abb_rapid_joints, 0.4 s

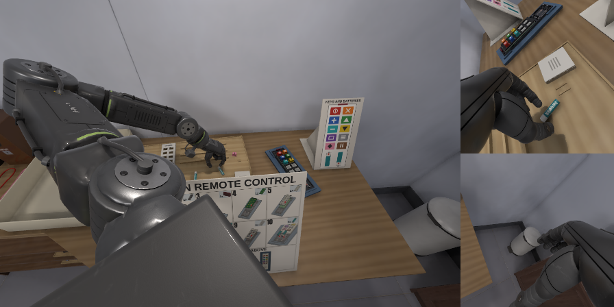R joints 123 49 -98 114 83 -81 66, 505 -160 380, 0 0 -100, 100 0 0, 81, tips 13 -10 103, 18 89 104, 3 89 105, -11 90 102, -24 88 86. L joints 64 108 -101 121 96 -26 -21, 303 420 61, -12 -3 -99, -91 40 10, 15, tips 13 -20 105, 13 -58 106, 5 -36 63, -8 -34 55, -18 -33 50. Torso joints 692. Base. Head 53 49. Camera 99 63 599, 39 52 -76, 80 -61 0
T_ROB_R: MoveAbsJ [122.8,48.9,-98.1,113.6,82.9,-80.8,65.5], vmax, fine, tool0;
T_ROB_R: g_MoveTo 80.6;
T_ROB_R: Set_thumb [12.5,-10.3,103.3];
T_ROB_R: Set_index [17.8,89.0,104.3];
T_ROB_R: Set_middle [3.3,89.5,105.3];
T_ROB_R: Set_ring [-10.6,89.9,102.2];
T_ROB_R: Set_little [-23.7,87.8,85.8];
T_ROB_L: MoveAbsJ [63.6,108.2,-100.9,120.7,95.7,-25.5,-21.0], vmax, fine, tool0;
T_ROB_L: g_MoveTo 14.6;
T_ROB_L: Set_thumb [12.7,-19.9,104.7];
T_ROB_L: Set_index [12.5,-58.2,105.7];
T_ROB_L: Set_middle [5.4,-36.1,62.5];
T_ROB_L: Set_ring [-7.9,-34.3,55.0];
T_ROB_L: Set_little [-18.0,-32.9,50.3];
Set_torso [692.2];
Set_base [0.0,0.0,0.0];
Set_head [52.7,49.3];

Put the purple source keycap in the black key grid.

T_ROB_R: MoveAbsJ [122.7,48.9,-98.1,113.6,82.8,-80.8,65.5], vmax, fine, tool0;
T_ROB_L: MoveAbsJ [78.4,129.1,-118.3,117.8,121.0,-31.4,-69.0], vmax, fine, tool0;
T_ROB_L: g_MoveTo 14.5;
T_ROB_L: Set_thumb [12.9,-19.4,104.6];
T_ROB_L: Set_index [12.5,-58.0,105.6];
T_ROB_L: Set_middle [5.3,-36.1,62.6];
T_ROB_L: Set_ring [-7.9,-34.3,55.1];
T_ROB_L: Set_little [-17.9,-32.6,49.7];
Set_base [0.0,0.3,0.0];
